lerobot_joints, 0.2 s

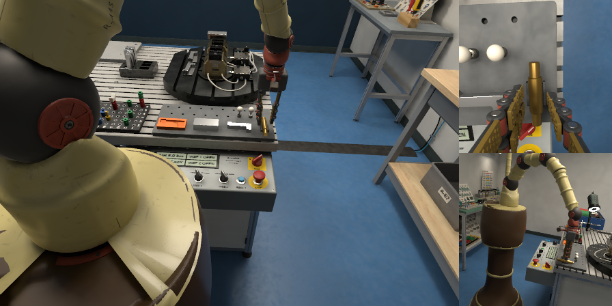R joints 46 39 33 71 0 37 -32, 489 -467 964, 0 0 -100, -23 -97 0, 32. Torso joints 410. Base. Camera -250 -154 1505, 72 -18 -67, -21 -98 4
{"j1.pos": 45.6, "j2.pos": 38.6, "j3.pos": 32.7, "j4.pos": 71.3, "j5.pos": 0.0, "j6.pos": 37.1, "j7.pos": -32.3, "grip.pos": 25, "t1.pos": 410.0, "forward.pos": 0.0, "left.pos": 0.0, "turn_left.pos": 0.0}

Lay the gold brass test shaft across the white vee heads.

{"j1.pos": 45.6, "j2.pos": 39.1, "j3.pos": 32.8, "j4.pos": 70.9, "j5.pos": 0.0, "j6.pos": 36.9, "j7.pos": -32.8, "grip.pos": 25, "t1.pos": 410.0, "forward.pos": -0.1, "left.pos": -0.1, "turn_left.pos": 0.0}
